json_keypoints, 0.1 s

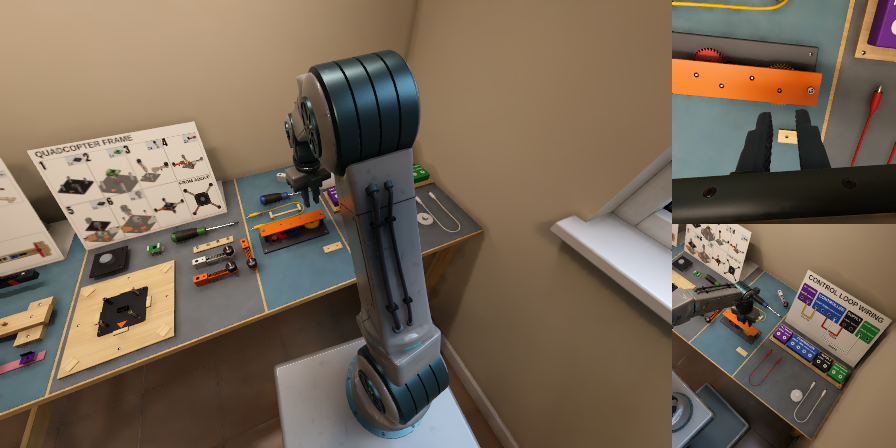R 536 37 135, 0 0 -100, 28 -96 1, 19. Base. Camera -2 127 643, 63 -20 -75, -29 -96 0
{"arm": {"points": [535.1, 37.2, 255.1, 530.0, 55.6, 135.0, 541.2, 17.9, 135.2]}, "base": [0.0, 0.0, 0.000]}

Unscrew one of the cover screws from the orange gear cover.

{"arm": {"points": [542.8, 16.0, 219.0, 538.8, 34.1, 98.8, 550.3, -3.6, 99.2]}}
